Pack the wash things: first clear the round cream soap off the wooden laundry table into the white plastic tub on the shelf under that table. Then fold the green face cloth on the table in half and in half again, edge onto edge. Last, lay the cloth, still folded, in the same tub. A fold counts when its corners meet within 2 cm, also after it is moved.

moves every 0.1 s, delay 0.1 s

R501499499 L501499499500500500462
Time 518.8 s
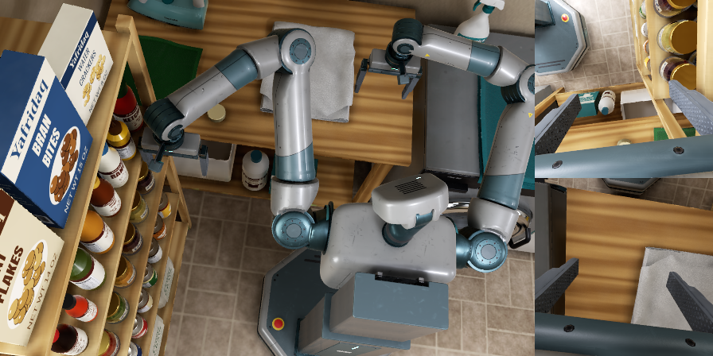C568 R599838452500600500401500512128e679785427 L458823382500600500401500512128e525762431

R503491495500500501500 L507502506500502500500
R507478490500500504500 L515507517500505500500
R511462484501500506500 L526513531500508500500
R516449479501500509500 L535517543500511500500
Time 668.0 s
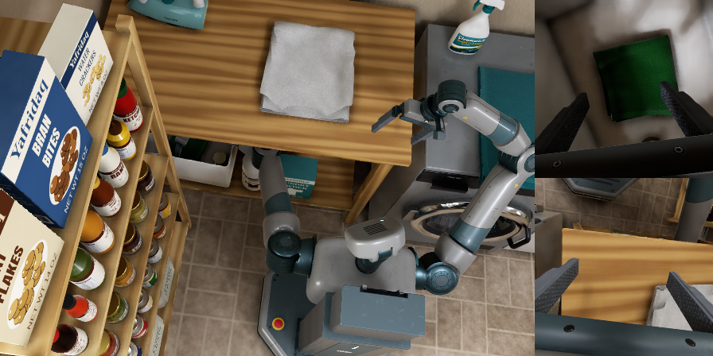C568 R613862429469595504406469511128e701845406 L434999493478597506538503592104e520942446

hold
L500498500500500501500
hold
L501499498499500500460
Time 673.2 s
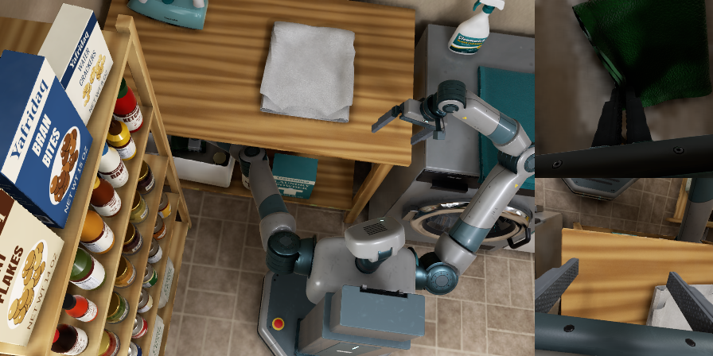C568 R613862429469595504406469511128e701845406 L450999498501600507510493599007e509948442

L500477501498500500500
L499463503496499500500
L499456505495497500500
L502460507495495500500
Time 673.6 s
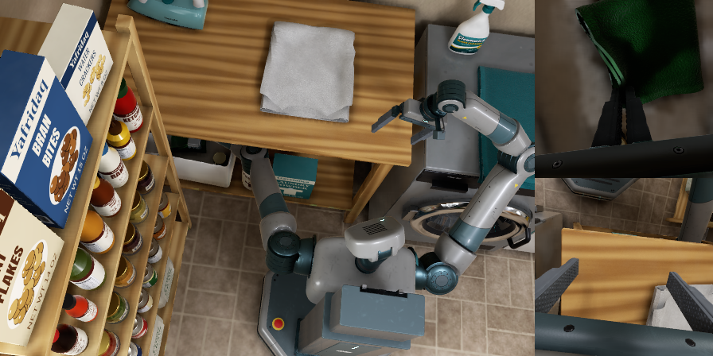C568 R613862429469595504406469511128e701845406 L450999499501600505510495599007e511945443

L506469509495493500500
L511482510497491500500
L513493509498491500500
L510498506499493500500
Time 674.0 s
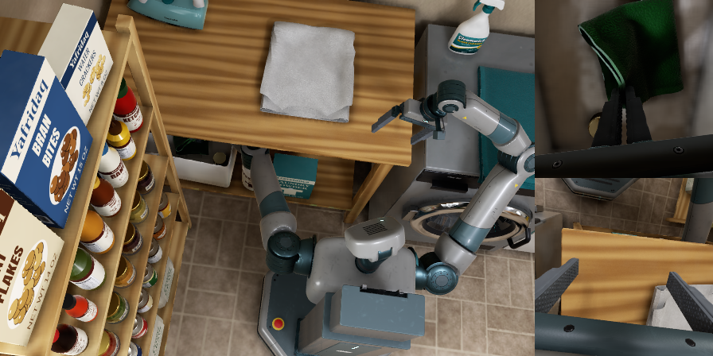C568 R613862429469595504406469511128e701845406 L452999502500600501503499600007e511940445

hold
L502499500
hold
hold
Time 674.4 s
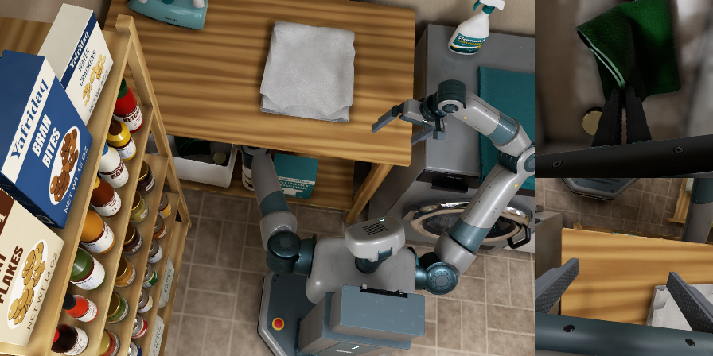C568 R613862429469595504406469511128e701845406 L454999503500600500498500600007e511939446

hold
hold
hold
L504505497501498501500
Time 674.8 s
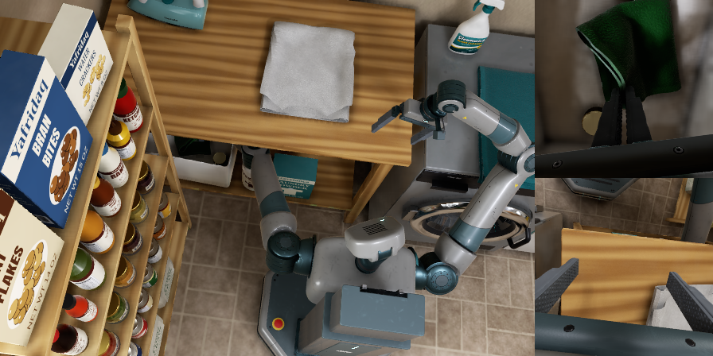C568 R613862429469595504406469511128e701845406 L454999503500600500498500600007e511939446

L507513493502497501500
L510523489504497501500
L511529485505497501500
L510530486505498501500
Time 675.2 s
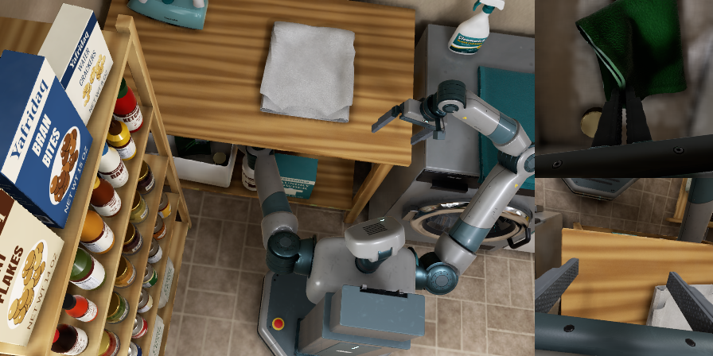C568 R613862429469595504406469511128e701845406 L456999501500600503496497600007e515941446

L508527488504498500500
L505521491
L502516495
hold
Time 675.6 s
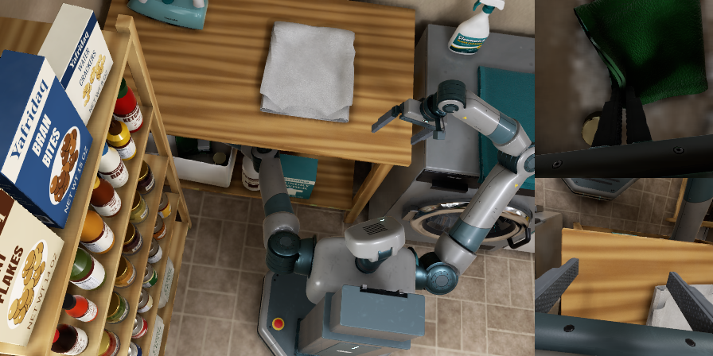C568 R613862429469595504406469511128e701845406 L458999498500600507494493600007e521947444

hold
hold
hold
L497500501501503500500
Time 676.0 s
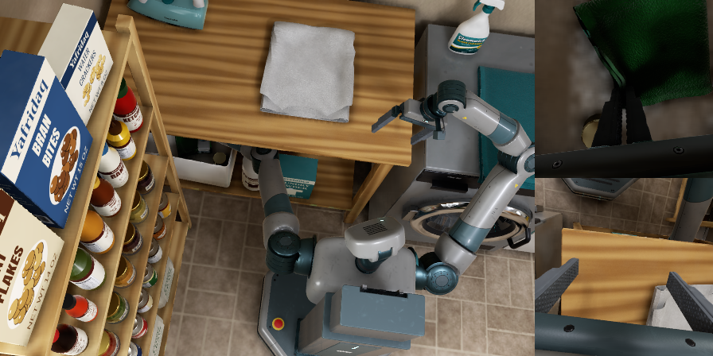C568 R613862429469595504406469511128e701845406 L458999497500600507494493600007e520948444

L493500503501506500500
L486500507501511500500
L482499510500514500500
L483495511500513501500
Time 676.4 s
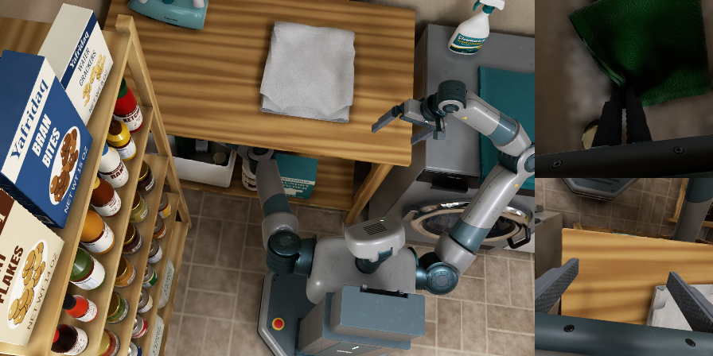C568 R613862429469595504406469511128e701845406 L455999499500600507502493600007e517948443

L488490511501510501500
L497485512501505500500
L503483514501500500500
L508488513500497500500
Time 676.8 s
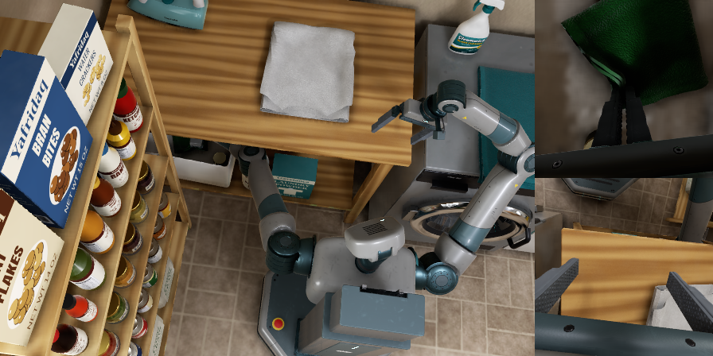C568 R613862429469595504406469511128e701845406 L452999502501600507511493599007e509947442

L509495511500495500500
L507499506
hold
hold
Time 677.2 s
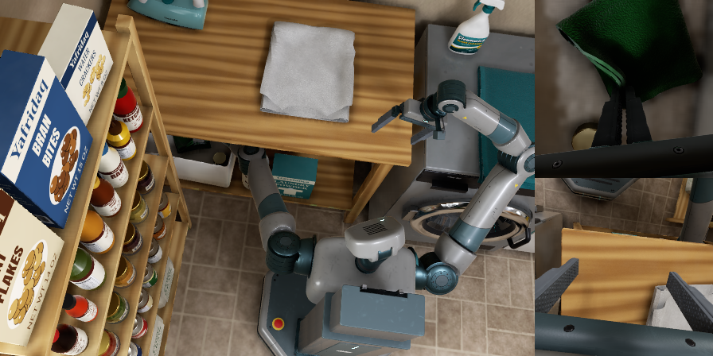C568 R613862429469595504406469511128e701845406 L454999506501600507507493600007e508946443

L501499500501500500500
hold
hold
hold
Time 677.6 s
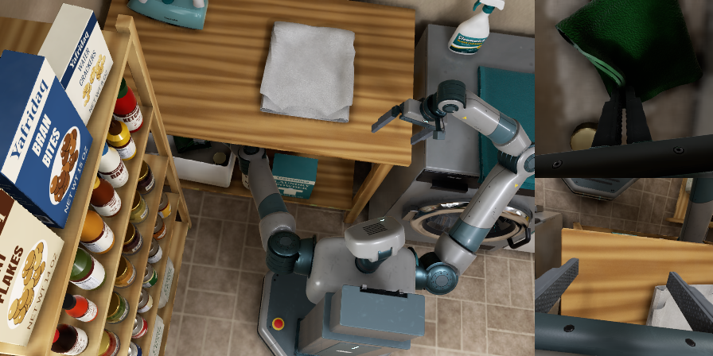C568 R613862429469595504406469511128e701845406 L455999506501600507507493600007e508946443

L504498500500495500500
L507499500500490500500
L510502499500487500500
L510505498500486500500
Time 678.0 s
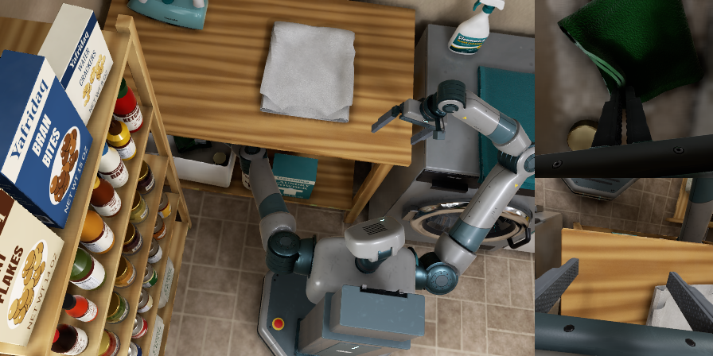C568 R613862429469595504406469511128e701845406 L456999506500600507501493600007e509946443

L508508497500488500500
L504509497500491500500
L503507498
hold
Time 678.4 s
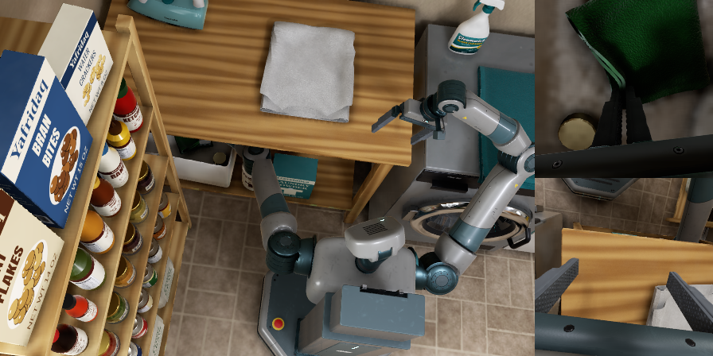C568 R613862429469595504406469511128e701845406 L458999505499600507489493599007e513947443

L501501499
hold
hold
hold
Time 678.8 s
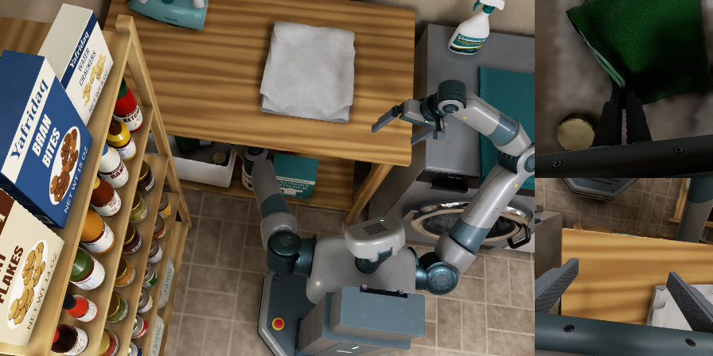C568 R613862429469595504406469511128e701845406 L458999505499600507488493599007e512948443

L500493500500498500500
L500489501
L499488504500496500500
L499492507500495500500
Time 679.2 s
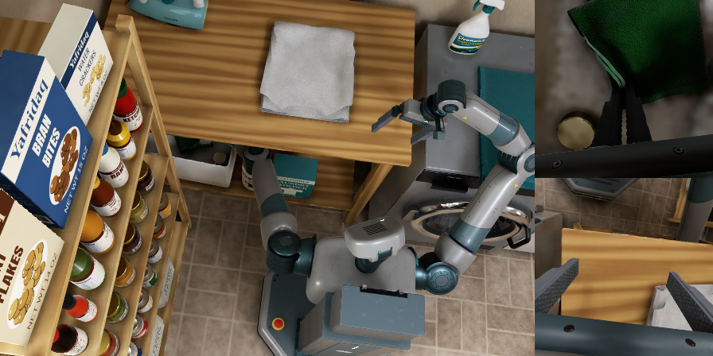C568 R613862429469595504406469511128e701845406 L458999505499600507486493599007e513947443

L498501507500494500500
L499509505
L499510502501497500500
L500506500
